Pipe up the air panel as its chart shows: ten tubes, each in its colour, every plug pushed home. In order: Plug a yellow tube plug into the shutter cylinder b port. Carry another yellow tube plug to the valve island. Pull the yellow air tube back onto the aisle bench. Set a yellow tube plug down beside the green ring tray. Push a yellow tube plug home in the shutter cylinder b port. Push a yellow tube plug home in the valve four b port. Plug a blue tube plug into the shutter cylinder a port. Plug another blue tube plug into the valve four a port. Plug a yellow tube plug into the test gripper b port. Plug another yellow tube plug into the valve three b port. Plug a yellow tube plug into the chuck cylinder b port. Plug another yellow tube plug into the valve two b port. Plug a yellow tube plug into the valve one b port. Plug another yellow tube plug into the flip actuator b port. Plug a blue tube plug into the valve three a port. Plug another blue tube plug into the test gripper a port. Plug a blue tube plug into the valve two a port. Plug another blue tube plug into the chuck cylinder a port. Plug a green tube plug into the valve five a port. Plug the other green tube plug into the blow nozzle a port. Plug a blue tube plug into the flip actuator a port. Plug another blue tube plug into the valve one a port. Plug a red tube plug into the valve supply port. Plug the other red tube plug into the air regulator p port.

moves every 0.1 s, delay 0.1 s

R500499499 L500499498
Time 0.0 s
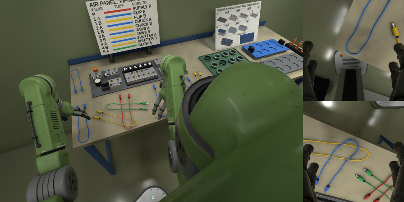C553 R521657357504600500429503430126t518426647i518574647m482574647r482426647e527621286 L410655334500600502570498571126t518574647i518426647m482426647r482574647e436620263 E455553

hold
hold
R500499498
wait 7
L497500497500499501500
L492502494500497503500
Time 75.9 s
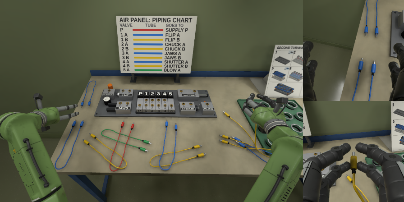C546 R606609356513519597599500486007t518488647i518511647m482512646r482488647e551633243 L399629360487563576598498519126t518574647i518426647m482426647r482574647e444629255 E500546

hold
hold
hold
hold
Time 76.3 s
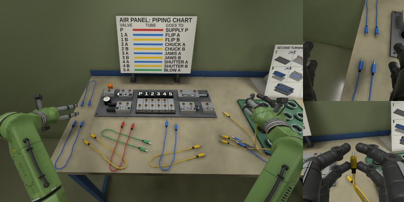C546 R606609356513519597599500486007t518488647i518511647m482512646r482487647e551633243 L399629360487563576598498519126t518574647i518426647m482426647r482574647e444629255 E500546

R502496499500498498500m500491497e501495501
R504493499500495495500
R507491498500492492500
R508487499501490489500r500509497
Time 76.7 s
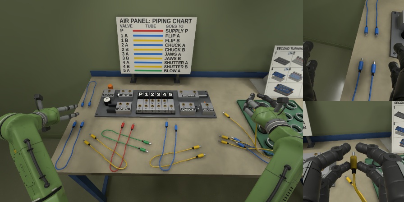C546 R607609357511519598599497490007t518488647i518511647m482512647r482487647e552633244 L399630360487563576598498519126t518574647i518426647m482426647r482574647e444630255 E500546

R509484498502489487500
R508484498502489487500
R508483498502490487500
R508483499503490486500
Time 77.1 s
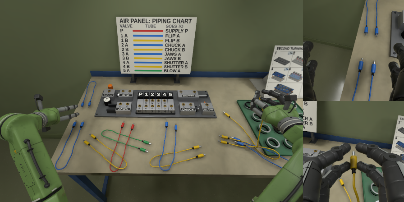C546 R609603356499516599598480504007t518488647i518511647m482512647r482487647e558632249 L399630360487563576598498519126t518574647i518426647m482426647r482574647e444630255 E500546

R506484499503490486500
R505484499503491486500 L500500499
R504483498504492485500m500491497
R504483497505493485500
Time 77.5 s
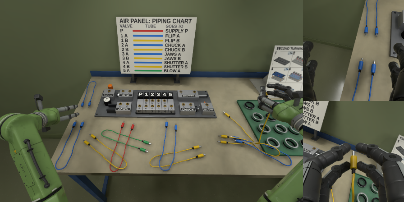C546 R611597356488513598590460516007t518488647i518511647m482512647r482487647e566631254 L399630360487563576598498519126t518574647i518426647m482426647r482574647e444630255 E500546

R503484495505493485500r500510496
R503484493505493485500
R503484491505494485500
R503485489506494485500
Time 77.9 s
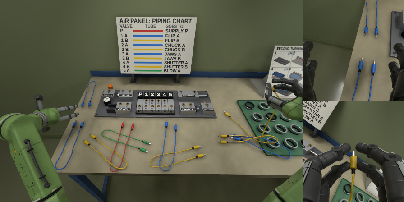C546 R612590355480510598577440522007t518488647i518511647m482512647r482487647e571629257 L399630360487563576598498519126t518574647i518426647m482426647r482574647e444630255 E500546

R502485488506494485500
R502484488506495485500
R502484488506495485500r500511496
R502484487507495485500
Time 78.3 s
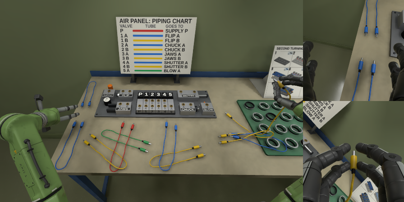C546 R613583350474507596561423521007t518488647i518511647m482512647r482487647e575628257 L399630360487563576598498519126t518574647i518426647m482426647r482574647e444630255 E500546

R502484487507496485500
R501485487507496485500
R501484488507496485500
R501483489507496485500
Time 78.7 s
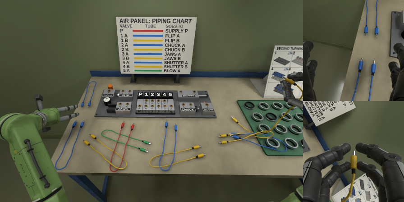C546 R613577345470504595541410516007t518488647i518511647m482512647r482488647e580627257 L399630360487563576598498519126t518574647i518426647m482426647r482574647e444630255 E500546

R500481490507496484500
R500482490506496484500r500511495
R500482491506497485500
R501481491507497485500
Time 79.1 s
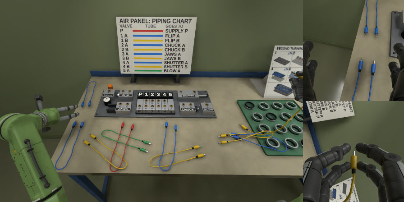C546 R613570341465502594519402509007t518488647i518511647m482512647r482488647e585625258 L399630360487563576598498519126t518574647i518426647m482426647r482574647e444630255 E500546

R500480491507497484500m500490496
R500480491507497484500
R500480491508498485500
R500480492508498485500
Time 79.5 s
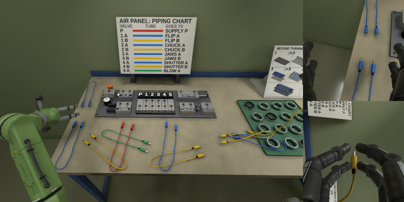C546 R613562338461502592496400500007t518488647i518511647m482512647r482488646e590621259 L399630360487563576598498519126t518574647i518426647m482426647r482574647e444630255 E500546

R500481492507498486500
R499483493506498487500
R499486494505499490500
R499489496504499492500
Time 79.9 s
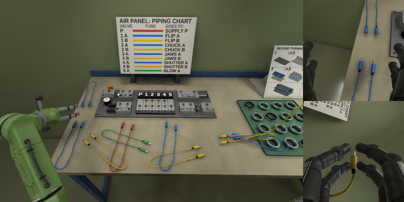C546 R614555335459500591476404489007t518488647i518511647m482512647r482488647e595617259 L399630360487563576598498519126t518574647i518426647m482426647r482574647e444630255 E500546

R500494497r500511496
hold
hold
Rm500490495
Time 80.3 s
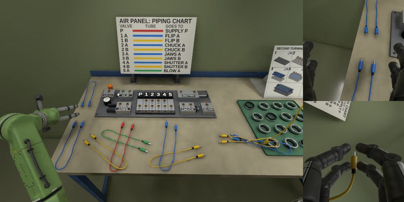C546 R614553334458500591469406486007t518488647i518511647m482512647r482488647e597616260 L399630360487563576598498519126t518574647i518426647m482426647r482574647e444630255 E500546

hold
hold
R498499499r500512495
hold
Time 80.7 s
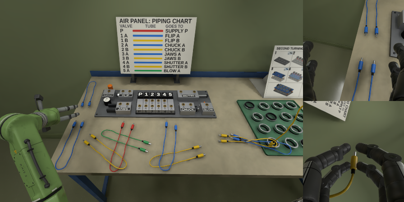C546 R614553334458500591469406486007t518488647i518511647m482512646r482488647e597616260 L399630360487563576598498519126t518574647i518426647m482426647r482574647e444630255 E500546

Rm500491497
hold
R499499498
Rr500512495
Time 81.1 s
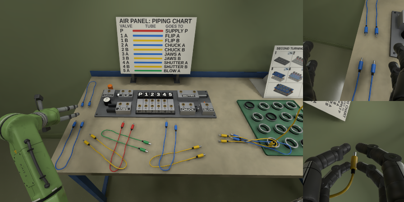C546 R613553334458500591469406486007t518488647i518511647m482512646r482488647e597616260 L399630360486563576598498519126t518574647i518426647m482426647r482574647e444630255 E500546

Rm500490497
hold
hold
hold
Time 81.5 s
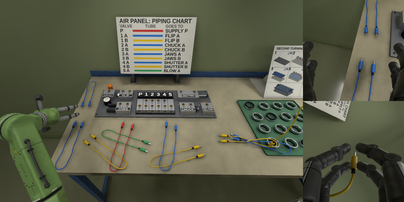C546 R613552334458500591469406486007t518488647i518511647m482512647r482488647e597616260 L399630360486563576598498519126t518574647i518426647m482426647r482574647e444630255 E500546

hold
hold
hold
hold
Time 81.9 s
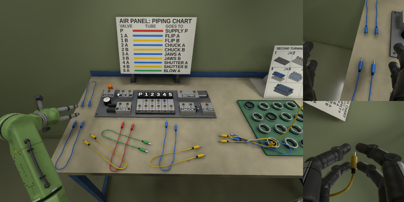C546 R613552334458500591469406486007t518488647i518511647m482512647r482488647e597616260 L399630360487563576598498519126t518574647i518426647m482426647r482574647e444630255 E500546

hold
hold
Rr500513495
hold
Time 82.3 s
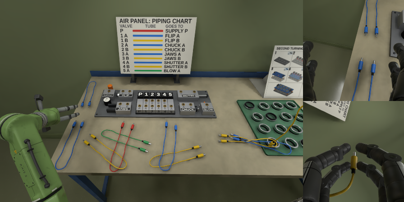C546 R613552334458500591469406486007t518488647i518511647m482512647r482488647e597616260 L399630360487563576598498519126t518574647i518426647m482426647r482574647e444630255 E500546

hold
Rr500512495
hold
hold
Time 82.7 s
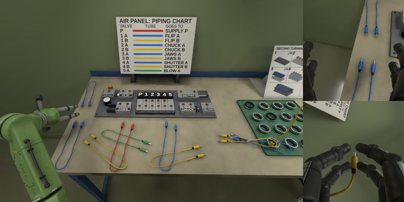C546 R613552334458500591469406486007t518488647i518511647m482512647r482488647e597616260 L399630360486563576598498519126t518574647i518426647m482426647r482574647e444630255 E500546

hold
hold
hold
Rm500489496
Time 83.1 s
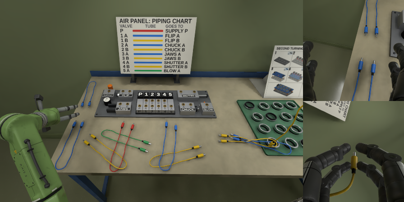C546 R613552334458500591469406486007t518488647i518511647m482512647r482488647e597616260 L399630360486563576598498519126t518574647i518426647m482426647r482574647e444630255 E500546

hold
hold
hold
hold
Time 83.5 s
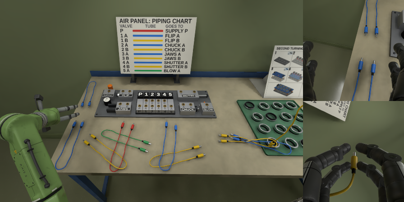C546 R613552334458500591469406486007t518488647i518511647m482512647r482488647e597616260 L399630360486563576598498519126t518574647i518426647m482426647r482574647e444630255 E500546

hold
Rm500489495
hold
Rr500511495
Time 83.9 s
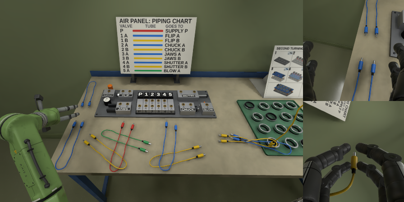C546 R613552334458500591469406486007t518488647i518511647m482512647r482488647e597616260 L399630360486563576598498519126t518574647i518426647m482426647r482574647e444630255 E500546

hold
hold
hold
hold
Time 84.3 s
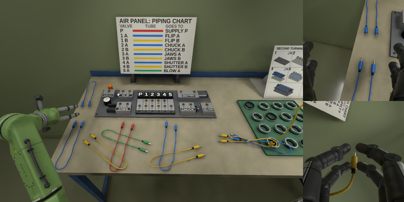C546 R613552334458500591469406486007t518488647i518511647m482512646r482488646e597616260 L399630360486563576598498519126t518574647i518426647m482426647r482574647e444630255 E500546

hold
Rr500511496
hold
Rm500489496
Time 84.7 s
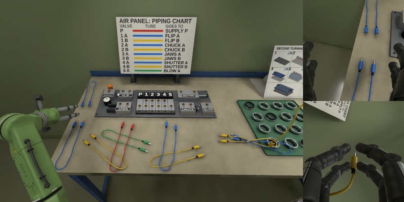C546 R613552334458500591469406486007t518488647i518511647m482512646r482488646e597616260 L399630360486563576598498519126t518574647i518426647m482426647r482574647e444630255 E500546

hold
hold
hold
Rm500490496
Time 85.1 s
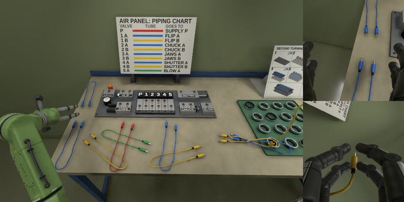C546 R613552334458500591469406486007t518488647i518511647m482512646r482488647e597616260 L399630360486563576598498519126t518574647i518426647m482426647r482574647e444630255 E500546

Rr500512495
hold
hold
hold
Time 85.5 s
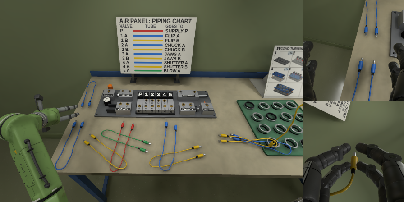C546 R613552334458500591469406486007t518488647i518511647m482512646r482488647e597616260 L399630360486563576598498519126t518574647i518426647m482426647r482574647e444630255 E500546

Rm500490497
hold
hold
hold
Rm500490496
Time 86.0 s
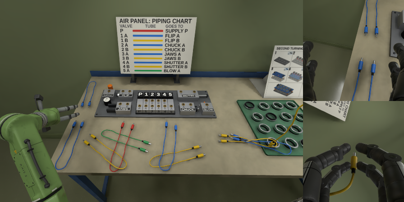C546 R613552334458500591469406486007t518488647i518511647m482512647r482488647e597616260 L399630360487563576598498519126t518574647i518426647m482426647r482574647e444630255 E500546

hold
hold
hold
hold
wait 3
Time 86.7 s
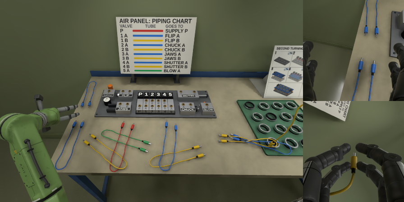C546 R613552334458500591469406486007t518488647i518511647m482512647r482488647e597616260 L399630360486563576598498519126t518574647i518426647m482426647r482574647e444630255 E500546

hold
hold
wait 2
Rm500490495
hold
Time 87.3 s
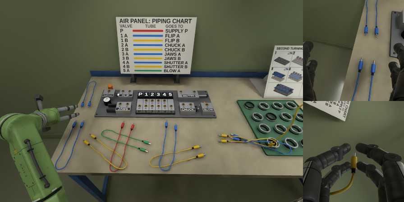C546 R613552334458500591469406486007t518488647i518511647m482512647r482488647e597616260 L399630360486563576598498519126t518574647i518426647m482426647r482574647e444630255 E500546

hold
hold
hold
Rm500491496
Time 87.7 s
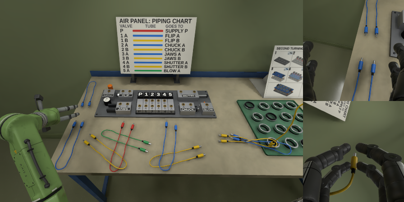C546 R613552334458500591469406486007t518488647i518511647m482512646r482488646e597616260 L399630360487563576598498519126t518574647i518426647m482426647r482574647e444630255 E500546

hold
Rr500512496
hold
Rm500490497
hold
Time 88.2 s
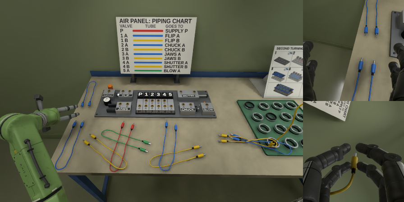C546 R613552334458500591469406486007t518488647i518511647m482512646r482489647e597616260 L399630360487563576598498519126t518574647i518426647m482426647r482574647e444630255 E500546

hold
hold
hold
Rr500511495
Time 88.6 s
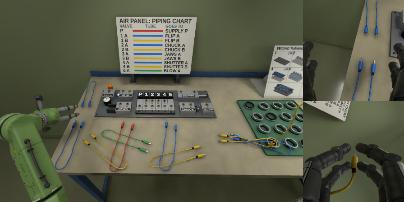C546 R613552334458500591469406486007t518488647i518511647m482513647r482489647e597616260 L399630360486563576598498519126t518574647i518426647m482426647r482574647e444630255 E500546

Rm500489496
hold
hold
Rr500510495
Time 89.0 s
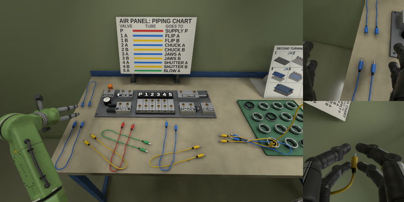C546 R613552334458500591469406486007t518488647i518511647m482513647r482489647e597616260 L399630360487563576598498519126t518574647i518426647m482426647r482574647e444630255 E500546

hold
hold
Rm500489496
Rr500510496
hold
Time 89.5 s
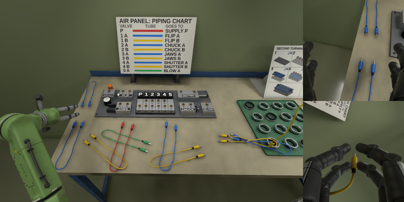C546 R613552334458500591469406486007t518488647i518511647m482512647r482488646e597616260 L399630360486563576598498519126t518574647i518426647m482426647r482574647e444630255 E500546

Rm500489496
hold
hold
hold
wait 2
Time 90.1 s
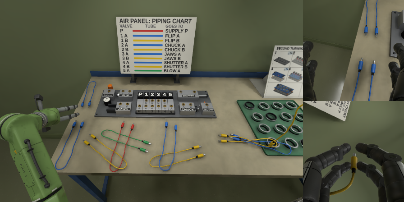C546 R613552334458500591469406486007t518488647i518511647m482512647r482488646e597616260 L399630360486563576598498519126t518574647i518426647m482426647r482574647e444630255 E500546

hold
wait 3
Rr500510497
hold
hold
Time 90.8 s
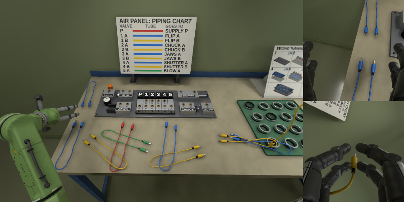C546 R613552334458500591469406486007t518488647i518511647m482512647r482488647e597616260 L399630360486563576598498519126t518574647i518426647m482426647r482574647e444630255 E500546

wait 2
Rr500511496
hold
Rr500511495
hold
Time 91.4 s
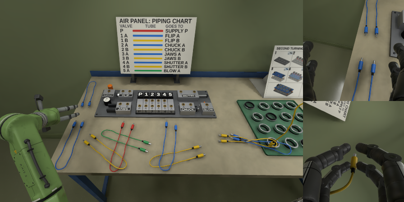C546 R613552334458500591469406486007t518488647i518511647m482511647r482488647e597616260 L399630360486563576598498519126t518574647i518426647m482426647r482574647e444630255 E500546

Rm500490496
hold
hold
hold
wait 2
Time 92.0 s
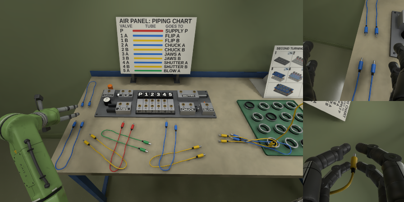C546 R613552334458500591469406486007t518488647i518511647m482512647r482488647e597616260 L399630360486563576598498519126t518574647i518426647m482426647r482574647e444630255 E500546

hold
Rm500491496r500511495
hold
hold
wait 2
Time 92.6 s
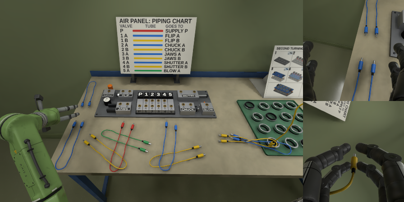C546 R613552334458500591469406486007t518488647i518511647m482512646r482488646e597616260 L399630360487563576598498519126t518574647i518426647m482426647r482574647e444630255 E500546

hold
R496497502r500511496
R493494505
R489491509500501500500
R487490513500502500500
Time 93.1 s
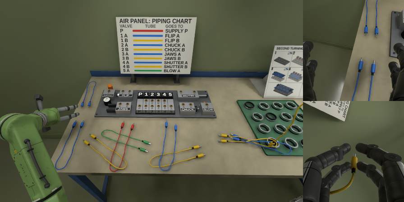C546 R612552335458500591469406486007t518488647i518511647m482512646r482488646e596616260 L399630360486563576598498519126t518574647i518426647m482426647r482574647e444630255 E500546

R485490516500502500500
R485491517500502499500
R487494518500502499500
R489497520500503500500
